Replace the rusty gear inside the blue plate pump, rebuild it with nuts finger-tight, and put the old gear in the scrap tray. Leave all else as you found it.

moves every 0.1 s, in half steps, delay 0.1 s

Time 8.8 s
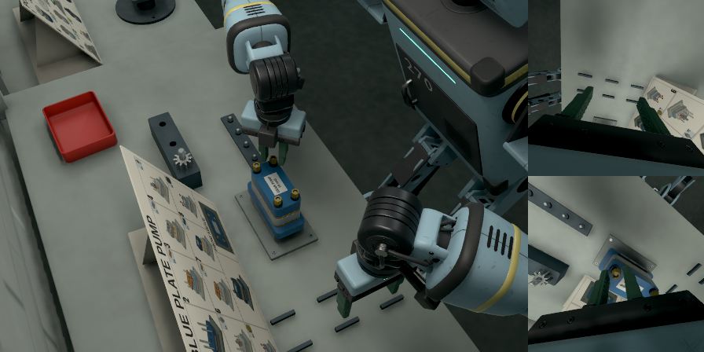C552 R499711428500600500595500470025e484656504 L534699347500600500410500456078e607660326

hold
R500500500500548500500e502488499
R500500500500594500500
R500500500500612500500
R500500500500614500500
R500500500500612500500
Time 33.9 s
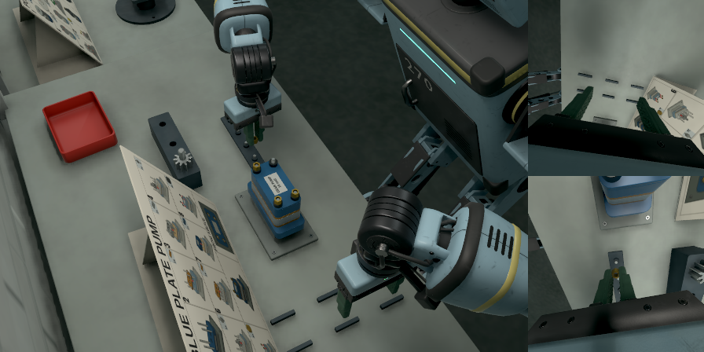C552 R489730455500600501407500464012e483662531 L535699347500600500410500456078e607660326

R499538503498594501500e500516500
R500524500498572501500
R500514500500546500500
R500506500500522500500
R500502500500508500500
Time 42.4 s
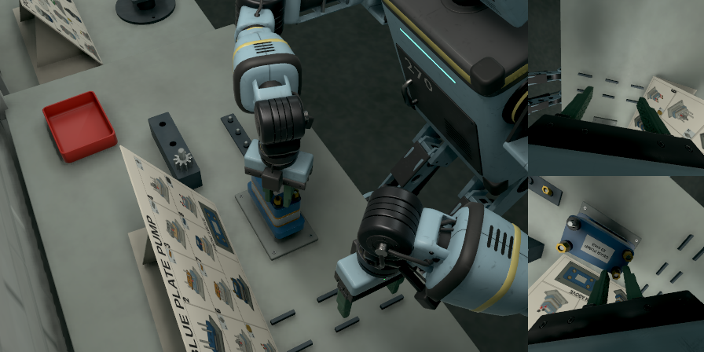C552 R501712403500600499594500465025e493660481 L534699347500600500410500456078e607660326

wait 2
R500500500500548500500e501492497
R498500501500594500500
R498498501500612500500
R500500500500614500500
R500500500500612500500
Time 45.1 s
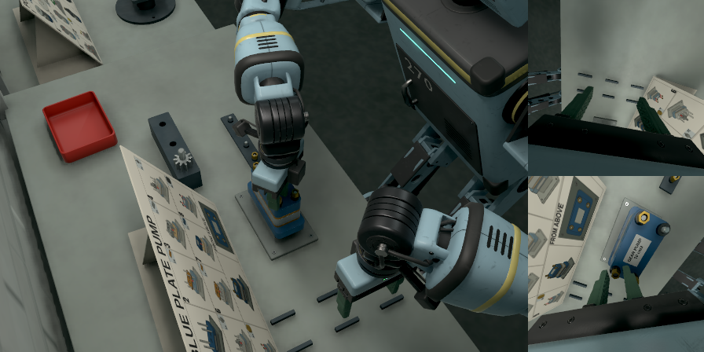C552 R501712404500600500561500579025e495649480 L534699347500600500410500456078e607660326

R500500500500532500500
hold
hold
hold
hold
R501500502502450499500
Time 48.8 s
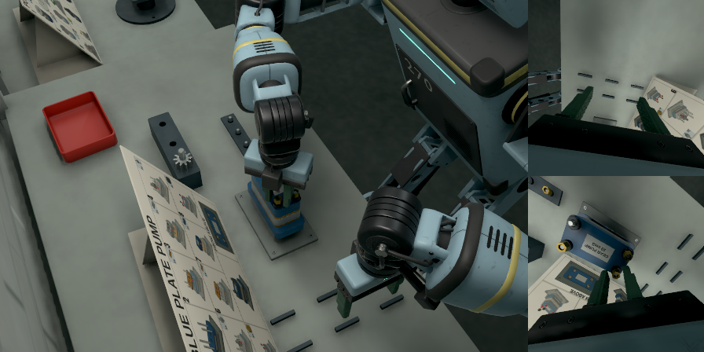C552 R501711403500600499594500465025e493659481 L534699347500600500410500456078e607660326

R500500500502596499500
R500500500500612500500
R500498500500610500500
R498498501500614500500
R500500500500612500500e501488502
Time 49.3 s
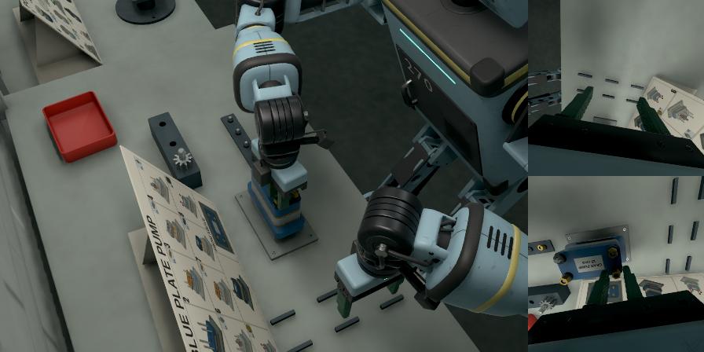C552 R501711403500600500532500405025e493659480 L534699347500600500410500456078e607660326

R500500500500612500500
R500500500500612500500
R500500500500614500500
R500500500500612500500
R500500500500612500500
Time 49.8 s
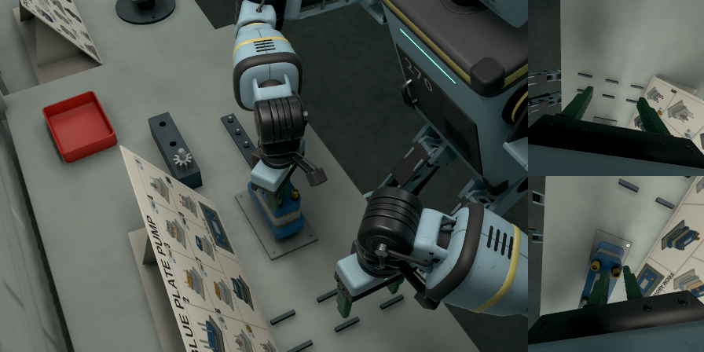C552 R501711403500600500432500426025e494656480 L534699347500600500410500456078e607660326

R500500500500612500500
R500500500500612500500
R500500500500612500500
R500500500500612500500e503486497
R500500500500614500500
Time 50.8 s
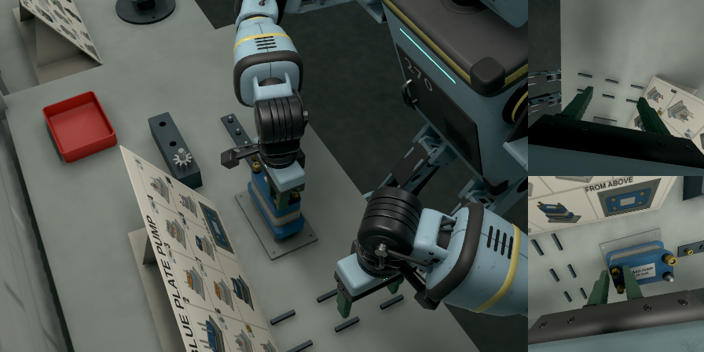C552 R501711404500600500479500598025e494651481 L534699347500600500410500456078e607660326

R500500500502618499500
R500500500502612499500e506480500
R500500500500598500500
R500500500500572500475
R501500502500536500500
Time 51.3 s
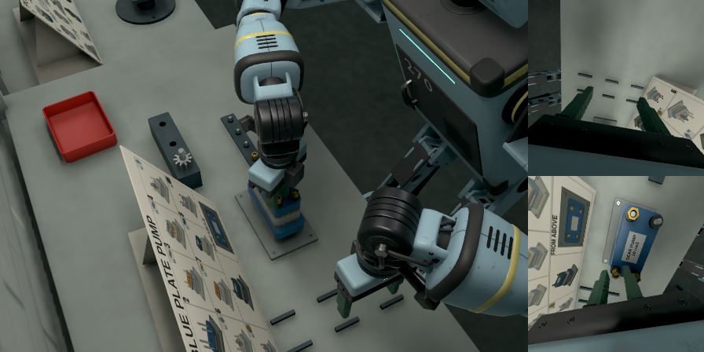C552 R501711404500600500571500571025e495648480 L535699347500600500410500456078e607660326

hold
hold
hold
hold
R501500502500450500500
R501500502500400500500
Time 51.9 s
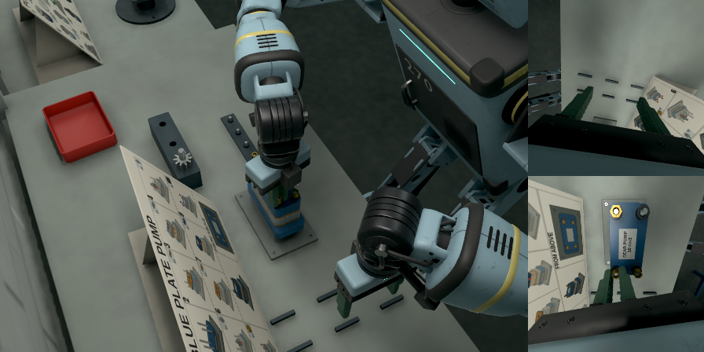C552 R501711404500600500577500564012e495647480 L534699347500600500410500456078e607660326

R501500502500382500500
R501498502500380500500
R501500502502380499500
R501500502500380500500
R501500502500378500500
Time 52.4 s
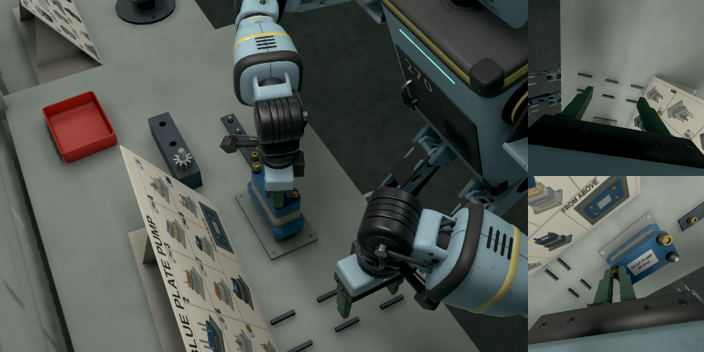C552 R501711404500600500475500597012e494652480 L534699347500600500410500456078e607660326

R502500504500378500500
R502500504500380500500
R502500504502382499500
R502500504503380501500
R502500504501378502500e500502500
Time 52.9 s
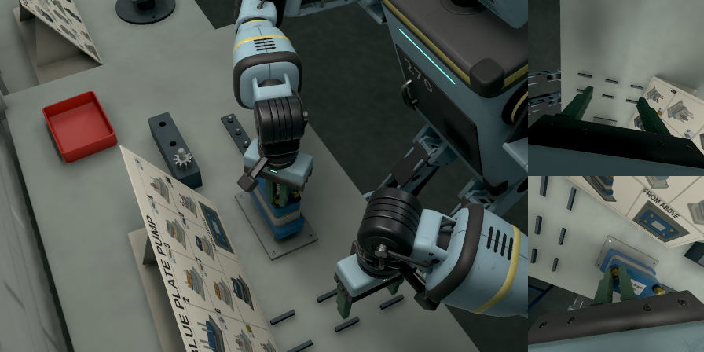C552 R501711403500600500402500519012e494655480 L534699347500600500410500456078e607660326

R502500504500380500500
R500500504502384499500
R499500503502386499500
R499500503502384499500
R499500503500386500500
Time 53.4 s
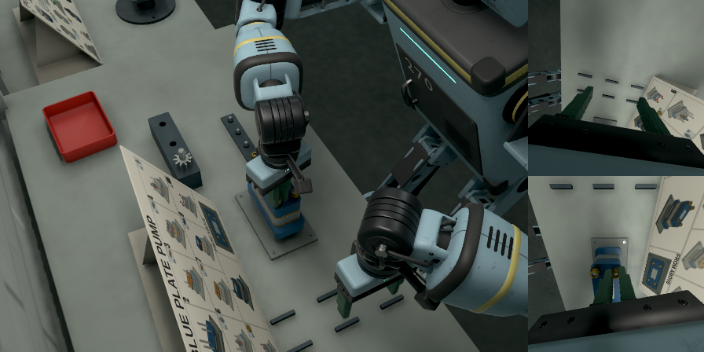C552 R501711403500600500439500421012e494657480 L535699347500600500410500456078e607660326

R499500503500388500500
R499500503500388500500
R499500503501388502500
R499500503501386502500
R498500501500388500500
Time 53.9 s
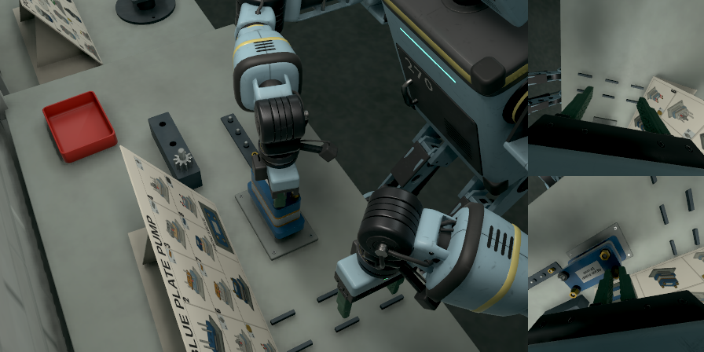C552 R501711403500600499540500408012e493659481 L535699347500600500410500456078e607660326

R498500501502396499500
R498500501500408500500
R498500501500436500515
R500500500501470502513
hold
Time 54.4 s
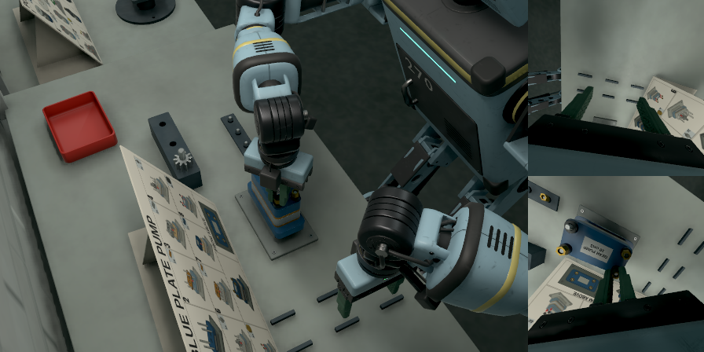C552 R501711404500600500593500464024e493660480 L534699347500600500410500456078e607660326

R502498499500500500500
R500500500
hold
hold
hold
R500500500500548500500
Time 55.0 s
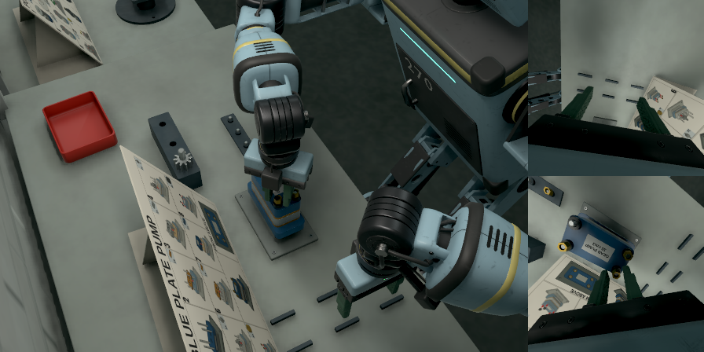C552 R501711403500600500594500465025e493660480 L534699347500600500410500456078e607660326

R500500500500596500500e500490500
R500500500500610500500
R500498500500612500500
R500498500500612500500
R500500500500612500500
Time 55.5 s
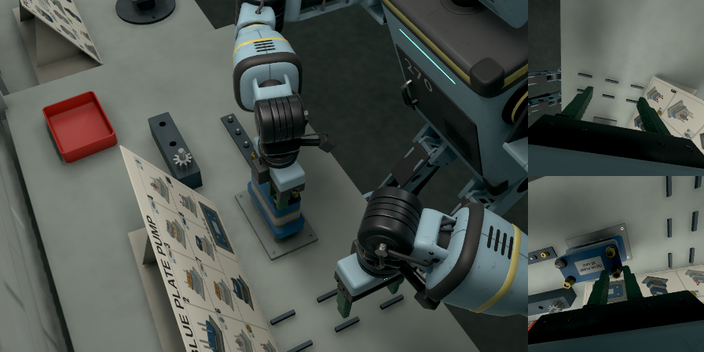C552 R501711403500600500522500402025e493658480 L534698347500600500410500456078e607660326

R500500500500612500500
R500500500500612500500
R500502500500612500500
R500500500500614500500
R500500500500614500500e502488499
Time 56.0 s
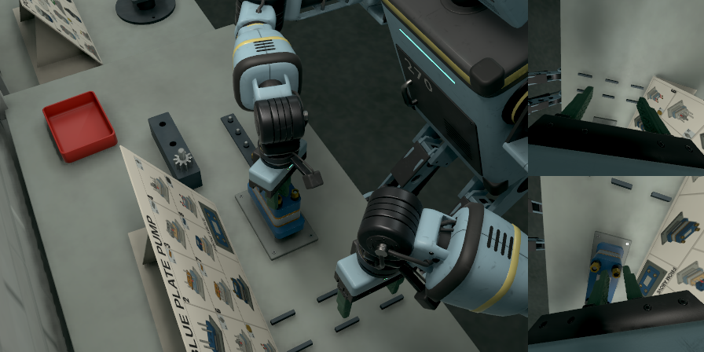C552 R501711404500600500425500433025e494657480 L534699347500600500410500456078e607660326

R500500500500614500500
R500500500500612500500
R499500498500616500500
R500500500501618502500
R501500502501616502500
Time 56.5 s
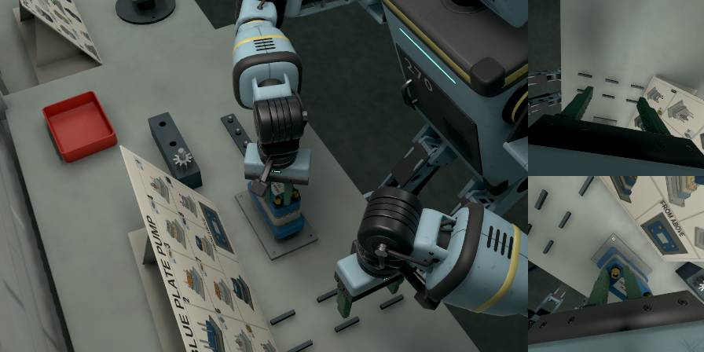C552 R501711404500600500407500536025e494654480 L534699347501600500410500456078e607660326

R500500500500614500500
R498498501500614500500
R500500500500616500500e503480503
R500500500500618500500
R500500500500618500500
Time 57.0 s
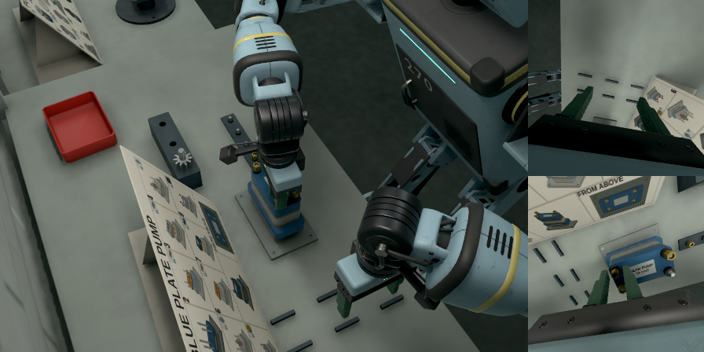C552 R501711404500600500490500599025e495651480 L534699347500600500410500456078e607660326

R500500500500618500500
R502500499500612500500
R502500499500596500500
R500500500500572500475
R500500500500536500500
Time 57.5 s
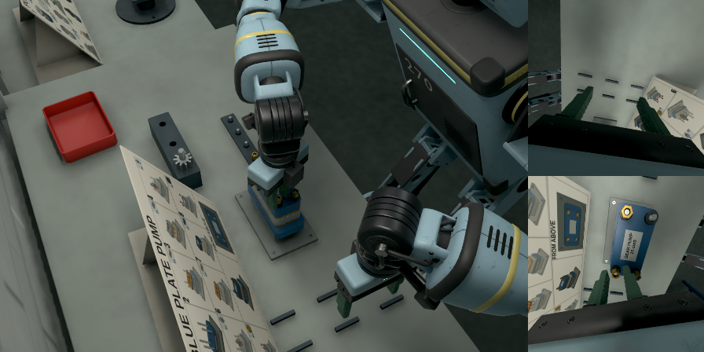C552 R501711404500600500574500567023e495648480 L535699347500600500410500456078e607660326

hold
hold
hold
hold
R500500500500450500500
R500500500500400500500
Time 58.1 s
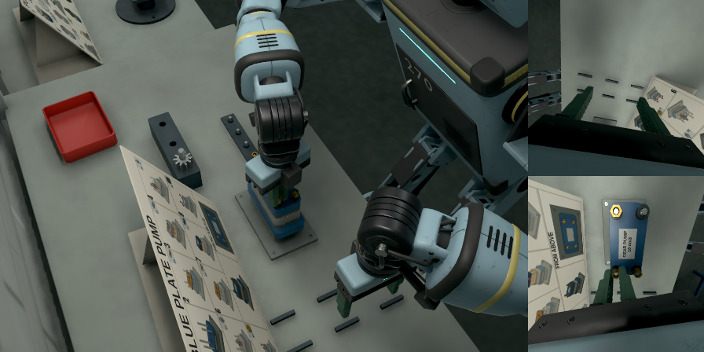C552 R501711404500600500567500574012e495648480 L534699347500600500410500456078e607660326

R500500500500384500500
R500500500500384500500
R501500502500382500500
R501500502500380500500
R501500502500380500500
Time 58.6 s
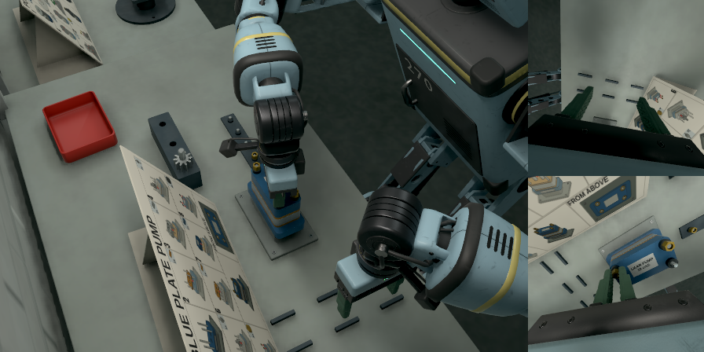C552 R501711404500600500462500593012e494652480 L534699347500600500410500456078e607660326

R501500502500382500500
R501500502500382500500
R501498502500382500500
R502498504500382500500
R502498504500384500500
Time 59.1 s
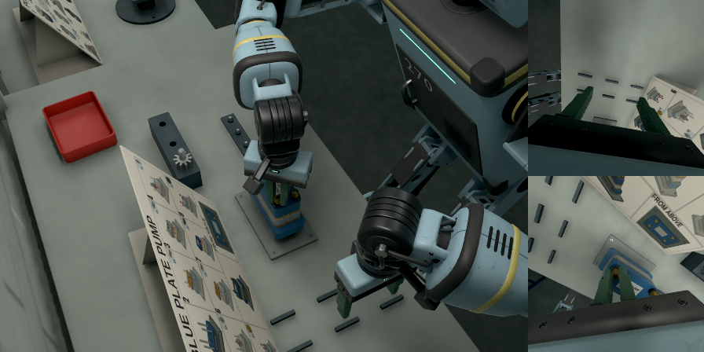C552 R501711403500600500400500507012e494655480 L534699347500600500410500456078e607660326

R501498502501384502500e500502500
R501498502501386502500
R499498503500388500500
R499498503502388499500
R499498503500388500500
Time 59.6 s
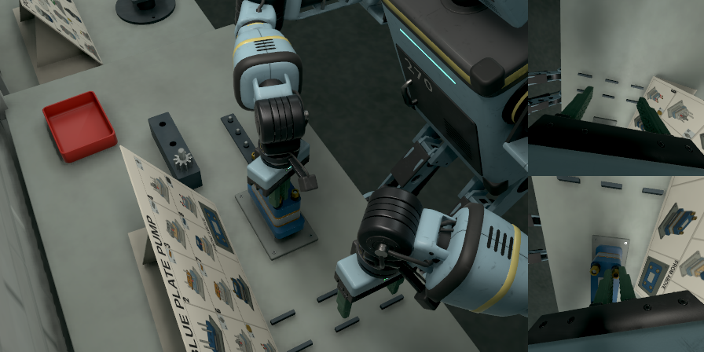C552 R501711403500600500439500421012e494657480 L534699347500600500410500456078e607660326

R499500503500390500500
R499500503501388502500
R499500503501386502500
R499498503500388500500
R499498503500388500500
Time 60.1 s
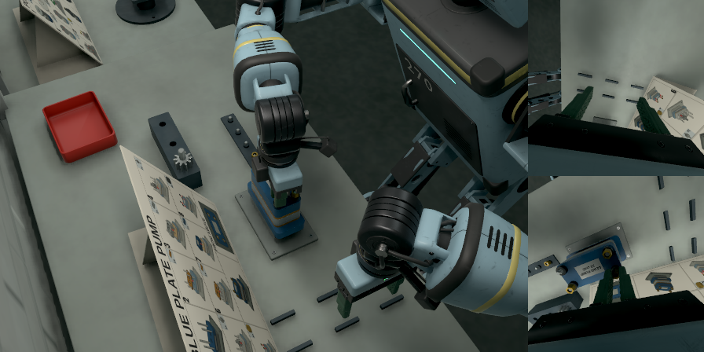C552 R501711403500600499550499413012e493659481 L534699347500600500410500456078e607660326

R499498503500396500500
R498498501500408500500
R498498501501436502514e502490499
R498498501501470502513
hold
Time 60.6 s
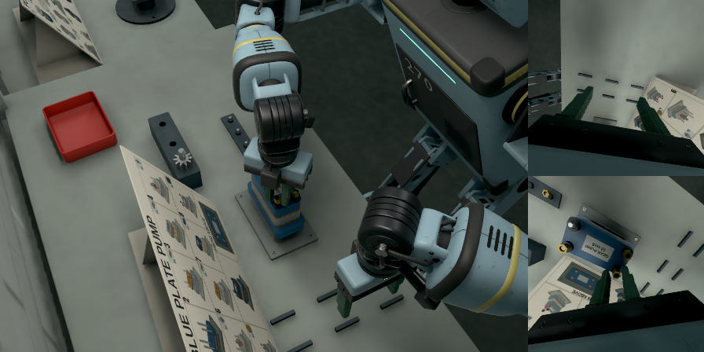C552 R501710404500600500594500465026e493658481 L534698347500600500410500456078e607660326

R502502499
hold
hold
hold
R500500500500548500500
R500500500500596500500
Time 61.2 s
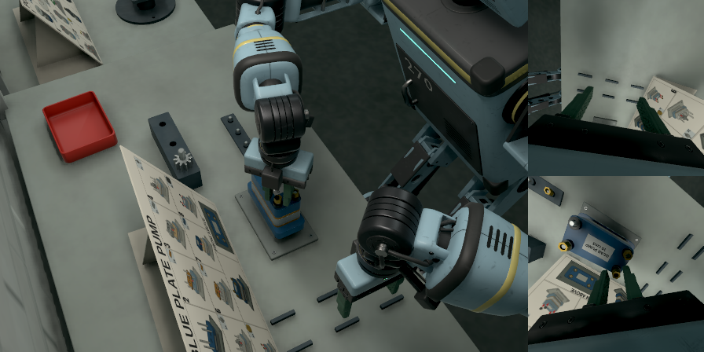C552 R501710403500600500592500460025e493658480 L534699347500600500410500456078e607660326

R500500500500610500500
R500500500500612500500
R500500500500614500500
R500500500500612500500
R500500500500614500500
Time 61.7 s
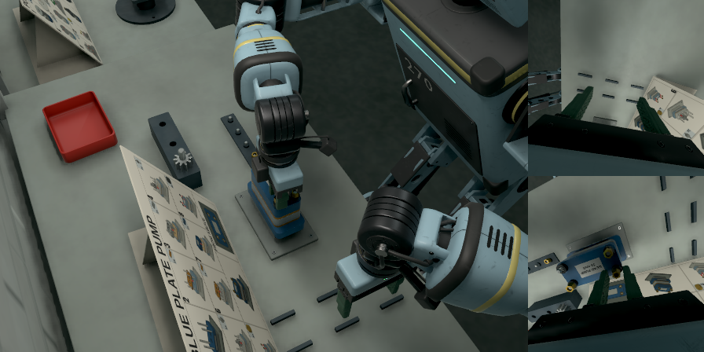C552 R501711403500600500512500401025e494658480 L534699347500600500410500456078e607660326

R500500500500614500500
R500500500498612501500
R500500500498612501500
R500500500500612500500
R500500500500614500500e502488499
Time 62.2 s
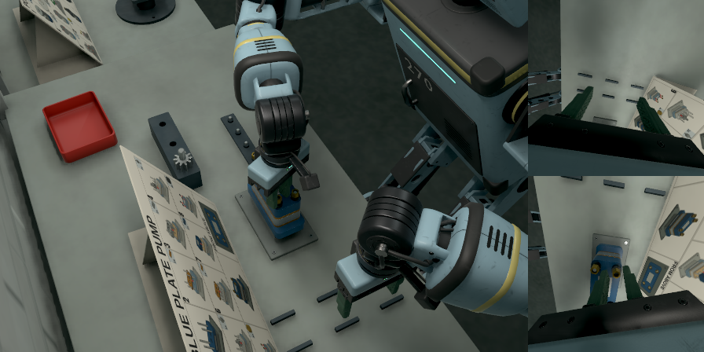C552 R501711404500600500419500442025e494656480 L534699347500600500410500456078e607660326

R500500500500614500500
R500500500500616500500
R499500498500618500500
R500500500500616500500
R500500500500620500500
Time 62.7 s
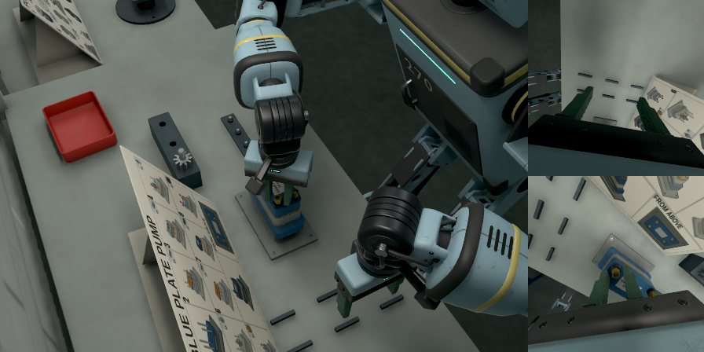C552 R501711404500600501411500546025e494654480 L534699347500600500410500456078e607660326

R500500500500620500500
R500498500500616500500e503480503
R502498499500614500500
R502500499500614500500
R500502500500616500500
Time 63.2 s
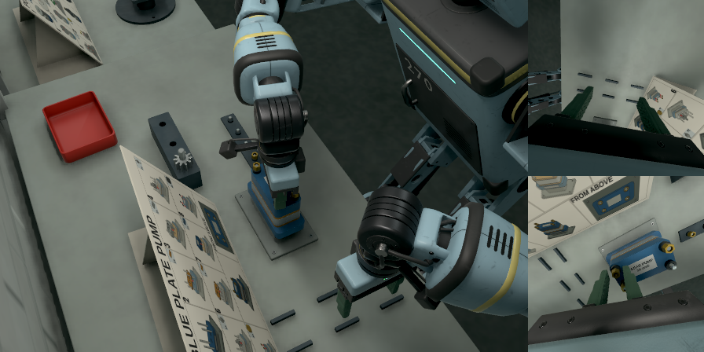C552 R501710404500600500501500600025e495650480 L535699347500600500410500456078e607660326

R498500501500612500500
R501500502500596500500
R500500500500572500475
R500500500500538500500
hold
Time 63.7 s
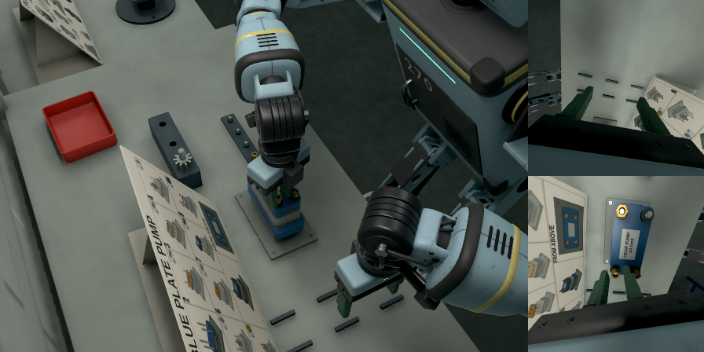C552 R501711403500600500577500564017e495648480 L535699347500600500410500456078e607660326

hold
hold
hold
R501502502502450499500
R501502502502402499500
R501502502500384500500
